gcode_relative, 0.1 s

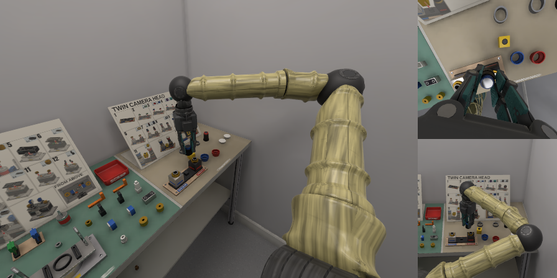R 587 -359 129, -1 -2 -100, -40 -92 2, 27. Base. Head -41 31. Camera 118 -60 492, 64 -57 -51, -66 -75 0

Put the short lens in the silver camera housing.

G91 G1 X-8.4 Y20.2 Z-1.3 A-0.3 B0.0 C-2.0 S16.7
